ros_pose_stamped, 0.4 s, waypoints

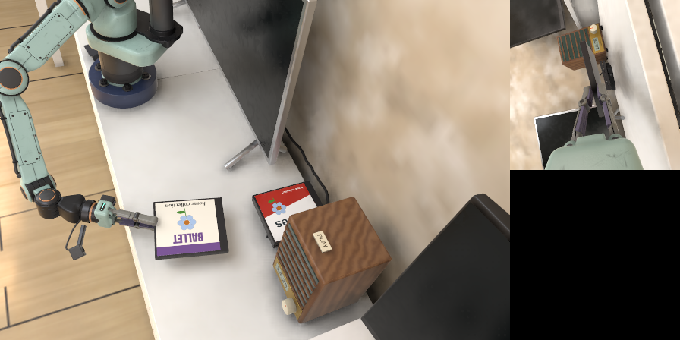R 357 291 59, -24 97 1, 0 1 -100, 9. Camera 722 574 850, -59 -15 -80, -39 92 12
pose: {position: {x: 0.3573, y: 0.2907, z: 0.0590}, orientation: {x: -0.699, y: -0.086, z: 0.085, w: 0.704}}
gripper: {position: 0.0092}

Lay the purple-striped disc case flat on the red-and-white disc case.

pose: {position: {x: 0.2679, y: 0.4143, z: 0.0698}, orientation: {x: -0.686, y: -0.154, z: 0.146, w: 0.696}}
gripper: {position: 0.0000}
